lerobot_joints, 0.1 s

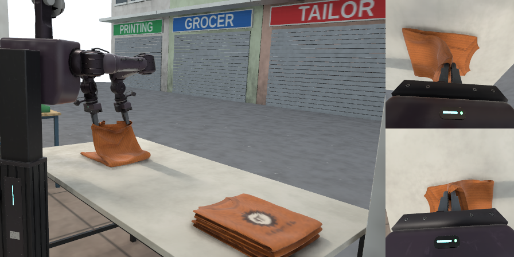R joints 92 30 -104 89 -78 -15 0, 562 -169 190, 25 -15 -96, -52 -85 0, 6. L joints 93 7 -102 105 -73 -11 156, 393 -64 190, 17 -10 -98, 52 86 0, 6. Torso joints 819. Base. Camera -1305 -988 524, 96 22 -18, 23 -97 5
{"right_j1.pos": 92.4, "right_j2.pos": 30.4, "right_j3.pos": -103.6, "right_j4.pos": 89.0, "right_j5.pos": -77.7, "right_j6.pos": -15.0, "right_j7.pos": 0.2, "right_grip.pos": 6, "left_j1.pos": 92.9, "left_j2.pos": 7.4, "left_j3.pos": -102.1, "left_j4.pos": 105.1, "left_j5.pos": -73.1, "left_j6.pos": -10.9, "left_j7.pos": 155.8, "left_grip.pos": 6, "t1.pos": 819.4, "forward.pos": 0.0, "left.pos": 0.0, "turn_left.pos": 0.0}

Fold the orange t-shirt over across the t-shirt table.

{"right_j1.pos": 92.6, "right_j2.pos": 28.7, "right_j3.pos": -104.8, "right_j4.pos": 87.5, "right_j5.pos": -77.4, "right_j6.pos": -14.4, "right_j7.pos": 0.4, "right_grip.pos": 6, "left_j1.pos": 92.2, "left_j2.pos": 8.7, "left_j3.pos": -102.5, "left_j4.pos": 105.2, "left_j5.pos": -72.0, "left_j6.pos": -11.1, "left_j7.pos": 154.5, "left_grip.pos": 6, "t1.pos": 818.6, "forward.pos": 0.0, "left.pos": 0.0, "turn_left.pos": 0.0}
